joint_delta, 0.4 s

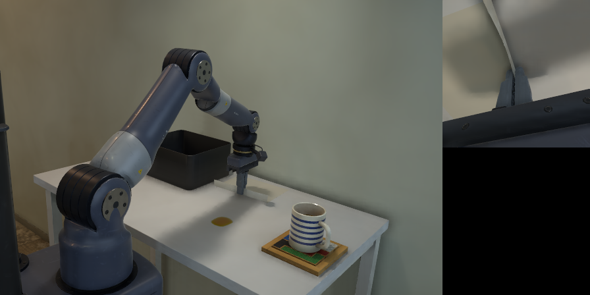R joints -7 56 59 0 65 93, 633 67 17, 0 -1 -100, -100 -7 0, 2. Torso joints 531. Base. Camera -377 -680 534, 74 61 -29, 65 -76 5

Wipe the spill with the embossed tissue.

R515471548500482490498 B500500500
